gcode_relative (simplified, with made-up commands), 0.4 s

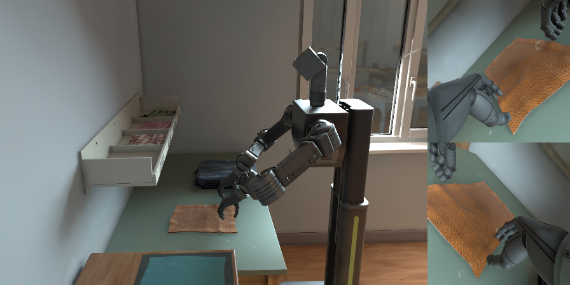R 423 -102 67, 0 0 -100, 99 11 0, 36, tips 12 15 104, 18 63 105, 4 64 105, -11 64 102, -23 66 92. L 422 84 67, 0 0 -100, -99 11 0, 36, tips 13 -15 104, 18 -63 105, 4 -64 105, -11 -64 102, -23 -66 92. Base. Camera 447 1529 867, 2 -95 -31, -100 -2 -2

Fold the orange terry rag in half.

T1 G91 G1 X-0.8 Y0.1 Z0.0 A0.0 B0.0 C0.0 S36.2
T2 G91 G1 X-0.8 Y0.3 Z0.1
